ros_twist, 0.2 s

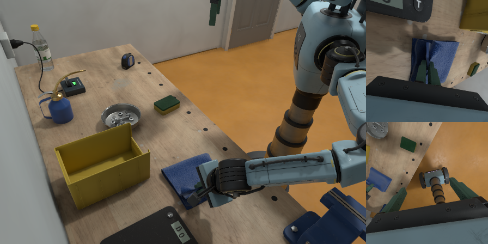R 419 48 1253, 0 0 -100, 0 -100 0, 110. L 356 536 923, 37 -37 -85, 52 -68 52, 7. Camera 330 1015 1582, 14 -75 -65, -97 -22 5

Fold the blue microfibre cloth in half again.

right_twist: {linear: {x: 0.000, y: 0.000, z: 0.000}, angular: {x: 0.00, y: 0.00, z: 0.00}}
right_gripper: {position: 0.110}
left_twist: {linear: {x: -0.013, y: 0.021, z: -0.035}, angular: {x: 0.00, y: 0.00, z: 0.00}}
left_gripper: {position: 0.007}
